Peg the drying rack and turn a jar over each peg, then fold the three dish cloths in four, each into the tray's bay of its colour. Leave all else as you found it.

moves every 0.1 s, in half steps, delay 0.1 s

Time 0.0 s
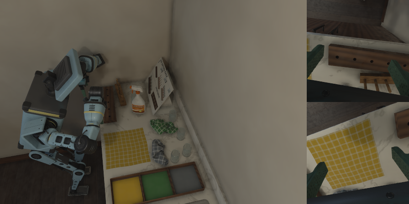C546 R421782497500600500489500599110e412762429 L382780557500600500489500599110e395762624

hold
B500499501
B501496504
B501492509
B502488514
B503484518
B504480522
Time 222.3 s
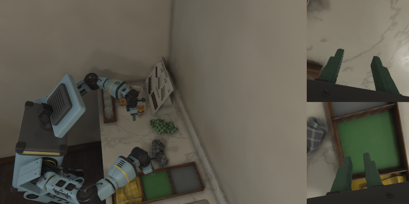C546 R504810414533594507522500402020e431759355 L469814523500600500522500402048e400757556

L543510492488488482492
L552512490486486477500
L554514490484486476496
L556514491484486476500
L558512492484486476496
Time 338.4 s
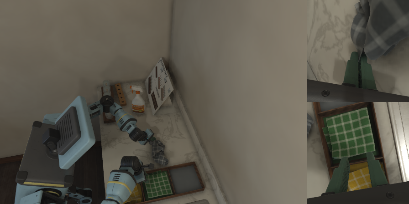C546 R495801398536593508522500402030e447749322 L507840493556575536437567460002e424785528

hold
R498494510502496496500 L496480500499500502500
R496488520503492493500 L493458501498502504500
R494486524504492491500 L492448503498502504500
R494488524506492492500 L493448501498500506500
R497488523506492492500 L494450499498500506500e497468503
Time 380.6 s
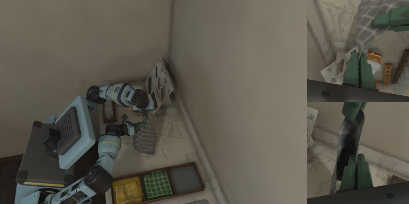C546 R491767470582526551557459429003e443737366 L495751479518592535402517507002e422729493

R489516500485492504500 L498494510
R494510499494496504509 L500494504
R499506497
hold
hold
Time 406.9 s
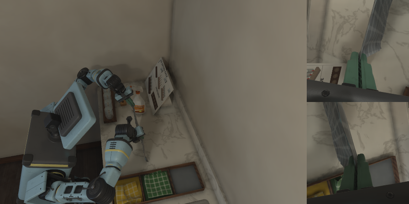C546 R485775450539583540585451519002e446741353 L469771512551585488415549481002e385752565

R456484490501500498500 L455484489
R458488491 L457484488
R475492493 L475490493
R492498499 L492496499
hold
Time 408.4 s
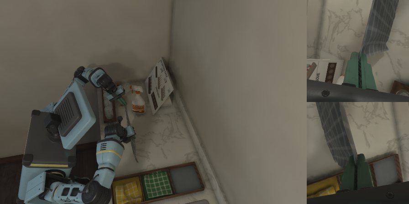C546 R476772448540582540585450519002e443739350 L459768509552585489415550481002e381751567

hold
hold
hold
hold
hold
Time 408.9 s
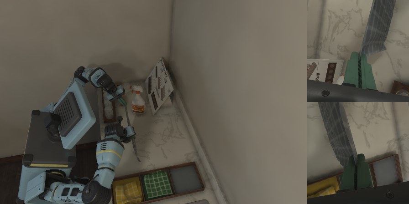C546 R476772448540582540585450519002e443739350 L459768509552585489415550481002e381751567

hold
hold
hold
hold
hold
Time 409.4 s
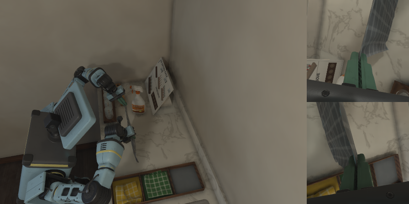C546 R476772448540582540585450519002e443739350 L459768509552585489415550481002e381751567

hold
hold
hold
hold
hold
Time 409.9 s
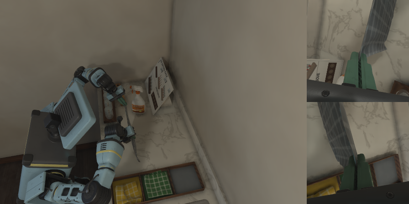C546 R476772448540582540585450519002e443739350 L459768509552585489415550481002e381751567

hold
hold
hold
hold
hold
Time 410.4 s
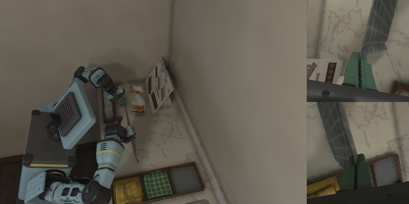C546 R476772448540582540585450519002e443739350 L459768509552585489415550481002e381751567

R506514501 L512512503
R514526502499500502500 L522524505499500502500
R518532503498500504500 L528530505
R517528505498500504500e506508507 L529528508499500502500
R517528505e506508507 L527526507499500502500e510504496
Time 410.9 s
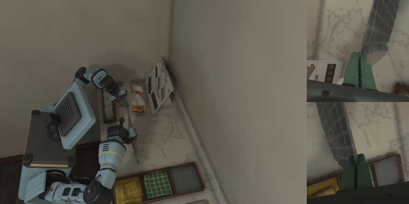C546 R479778448538584540586452519002e445742351 L464773510551585488415548481002e384753566

R518526503499500502500e508512506 L525524508498500504500
R518526503500500504500e510514507 L525522507
R520528504500500504500 L528526505498500504500
R522528505498500504500 L528526505
R523526503498500504500 L525528507498500504500
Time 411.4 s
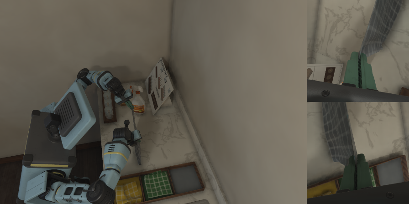C546 R483784450535585539587455519002e447745353 L471779512548587487413545481002e387754565

R522526505498500504500 L525528507500500504500
R524528504500500504500 L525528507500498504500
R526528505500500504500 L525528507498498504500
R526528505498500504500 L525528507498500504500
R524528506498500504500 L527528507498500504500
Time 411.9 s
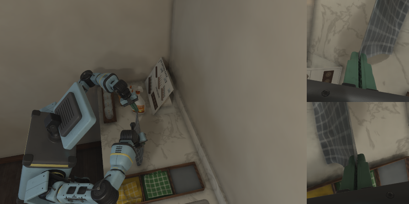C546 R490792451532587539589459520002e450750356 L478786514545588487411542480002e392757563

R522528505 L528528505498500504500
R524526504500500504500 L528530505500500504500
R522524505 L526526505500500504500
R514514504499500502500 L516516503
hold
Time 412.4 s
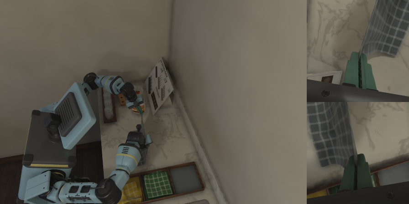C546 R496799452529588538590462520002e453754359 L485794515541590486409537480002e398761560

L500498500
hold
hold
hold
hold
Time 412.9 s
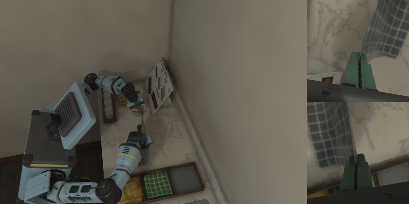C546 R497800453529588538590462520002e453755360 L486795515541590486410538480002e398761560

R500502500 L502502501
R513514501499502502500 L514514502499500502500
R525526502498502504500 L529528504498502504500
R531532504498502504500 L534536506498502504500
R531532504500502504500 L534536506499502502500
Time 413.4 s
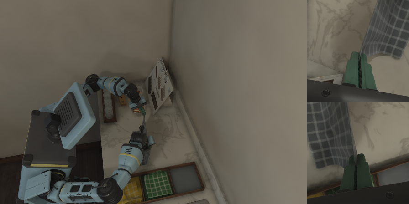C546 R500803453527589537591464520002e454757361 L490799516539591485409536481002e400762559

R529528504 L533536505501502503500
R529528504499502502500 L532534503500502504500
R531530504499502502500 L531534504498502504500
R531534504500502504500 L531536504499502502500
R529532504 L521538502500502500500e511508489
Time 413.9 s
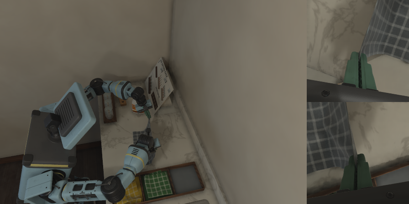C546 R508812454525590536592466518002e456762366 L499809517535592483407533482002e407767554

R523532503500502500500 L504536500502502496500e498508504
R506532501500504496500 L483530499502500490500
R487530499501502492500 L464526498501500487500
R474524495503500488500e497490472 L457520495501500487500
R466518492501500487500e494484469 L457518493503500488500
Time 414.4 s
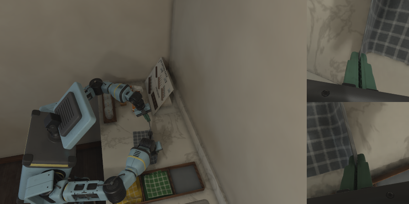C546 R510821455529588536591463517002e457767368 L496817517542589484410539484002e405770557

R465516491501502487500 L460520492503500488500
R466518492503500488500 L462522492502500490500
R468520493503500488500 L464524493500500489500
R467522495503500488500 L464526493500500489500
R469522496503500488500 L466528494503500488500
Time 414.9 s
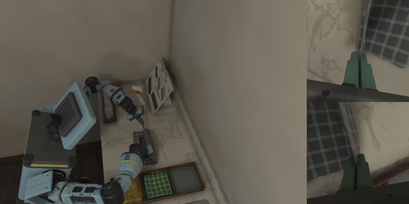C546 R501826453540583538586452515002e456764360 L485823515551585486414549484002e395773565

R471524496503500488500 L470530494503500488500
R472524495500500489500 L472530495502500490500e477508514
R475524493500500489500 L472530495502500490500
R476524494503500488500 L472528495502500490500
R474528495503500488500 L470530494502500490500
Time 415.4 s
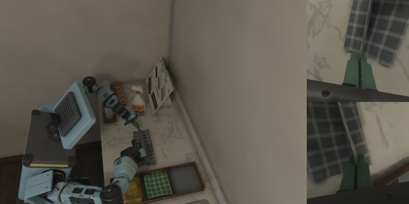C546 R493832451548578540581443515002e456766357 L477831513560579488420558485002e388777570

R474524495501500487500 L472528495500500489500
R476522496500500489500 L474528495500500489500
R486514498501500494500 L483518499
L494506499
R500500500
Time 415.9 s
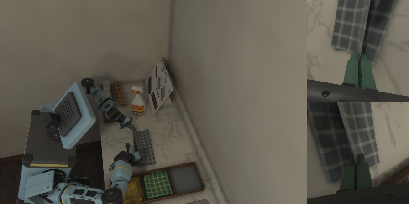C546 R488837450555573541575436514002e456771355 L471837512566575489425564486002e382782573

hold
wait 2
R500506500501500498500 L500506500501500503500
R498510499502500496500 L500510500500500504500
R496512498502500496500 L498514499500500504500
R498512499502500496500 L497514501499500506500
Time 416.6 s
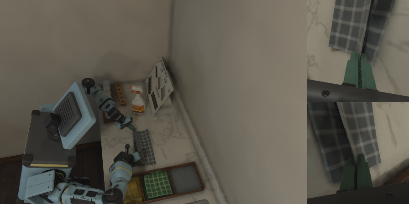C546 R487839450556572541574435514002e457773355 L471839512564576489423562486002e383782572

R497512501 L497514501501498507500
R496512500499500497500 L498512499500498504500
L500508500501500503500
R500502500501500498500
R500500500 L500498500500500500500
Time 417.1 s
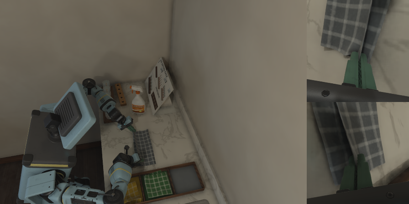C546 R487841450557571541573433513002e457775355 L470842512560579490420559486002e385783572

Re500494504
hold
hold
hold
R502496501500500500514 L504498502500500500515
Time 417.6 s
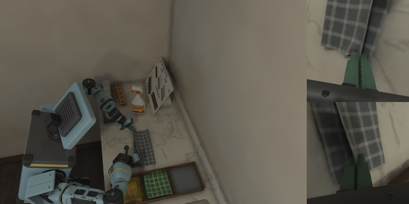C546 R487841450557571541573433513002e457774356 L470841512560579490420559486002e385783572

R506494501 L506496502500500500514
R506494501 L508494501
R506496501 L506494501
R504496500 L504496500
R500496500 L500496500
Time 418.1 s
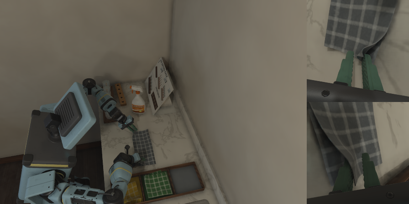C546 R488840450557571541573433513016e457774355 L472840512560579490420559486016e385782572

R488492497 L487492499
R476486494 L476486496
R470482494 L469480496499496502500e487486505
R469482496 L472474495497492503500
R472484495 L481468498495482507500
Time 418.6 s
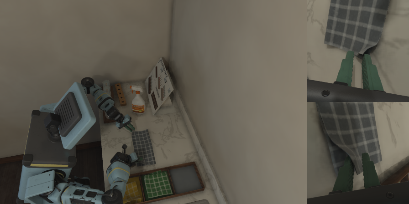C546 R483837449557571542573433513016e456772354 L467837511560579490420558484016e383781573

R472484495500502500500 L491464501492474509500
R476474494506510502500 L501468498491470511500
R483466495508518506500e498484499 L510476498491468511500
R492464499511522509500e498482504 L518484494491468511500
R498468504513526510500e501490509 L525490493491470511500
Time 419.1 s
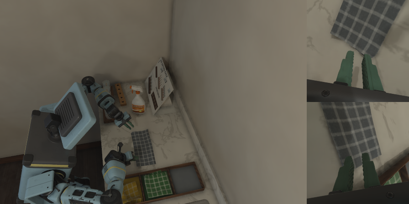C546 R477830448559570539576435503016e456769353 L466829511554584499423549459016e386777571

R502476505516528509500e502498516 L530494491491470511500
R499488506516528509500 L531498489491470511500
R499494508516528509500 L531500489491470511500
R500494511514528508500 L533496490491468511500
R500496511513528510500 L531498489491468511500e541486465
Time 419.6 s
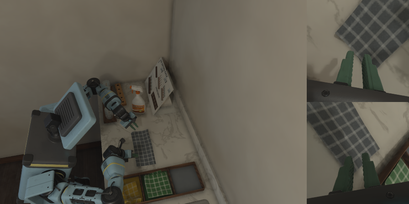C546 R477825449563571533578443474016e456769356 L474827508544590505434536434016e397775564

R500496511515528511500 L531498489492470509505e539486464
R500500511516528509500 L530498487492470509500e536494466
R498502514514528508505 L529500484491470511500e537502464
R500502515514528508500 L529500482491470511500
R499504517515528511500 L528504479491470511500
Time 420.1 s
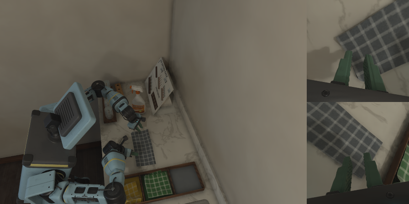C546 R476825453564572526572456447021e458772363 L483827505532594508453523415021e408773554

R498504519516528509500 L527502477492468509500
R500504520514528508500 L525502476492468509507
R501506522514528508500e503510534 L522504474492470509500
R502506525516528509507e501510538 L521506472491470511507
R500506526516528509500 L522506468491470511500
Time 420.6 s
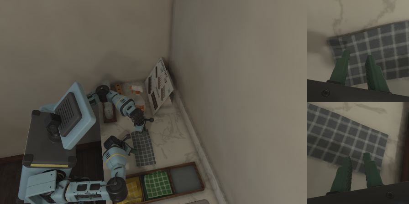C546 R476826458564575519558471424021e459776372 L489828498520598508479512403034e417774543

R499508528515528511512 L524506469491470511505
R500510530513528510500 L523508466492470509500
R501512533514528508506 L521508466492468509506
R501512533516528509500 L523506466492470509500
R501510533516528509505 L521506470492472509500
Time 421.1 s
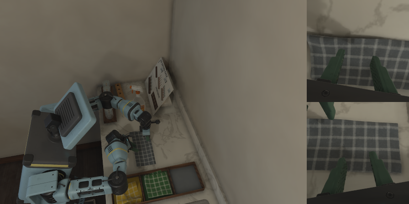C546 R477829467561578513536487408039e459781383 L496830489508600503507502400045e425776529

R500510535516528509500 L512504481495482507500
R499510532514526508500
R500506522508514506500
R499502508502504501500
hold
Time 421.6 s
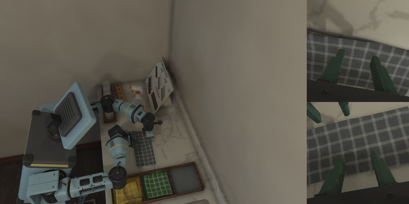C546 R477831474558581510517500402044e457786392 L498831486503600500518500402045e428777522

R501500498
hold
hold
R505516509500500504500 L502516490
R509532519499500506500 L503534482499500502500
R510538522499500506500 L502540481
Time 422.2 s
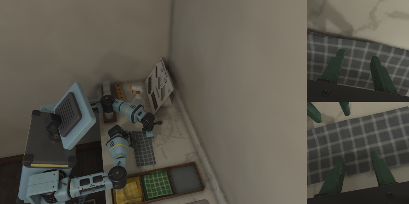C546 R477832475557581510517500402044e457787393 L498832485504600501518500402045e428778521

R508534517499500506500 L502536486499500502500
R504528510 L501530492
R498524504 L502524496
hold
R500504500 L500504500
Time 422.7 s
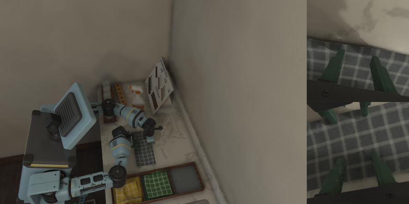C546 R479841478554584509517500401044e456791397 L499841482502600500518500402045e429783518

hold
hold
R500504500 L500504500
R500508500 L500508500
R500510500 L500512500
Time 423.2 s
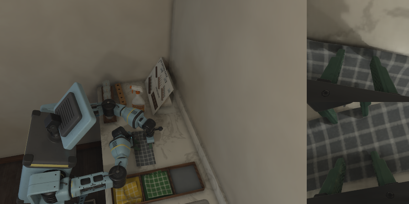C546 R479842478554584509517500402044e455792396 L499842482502600500518500402045e429783518

R500508500 L500512500
R500508500 L500512500
R500508500 L500510500
R500506500
R500506500 L500502500
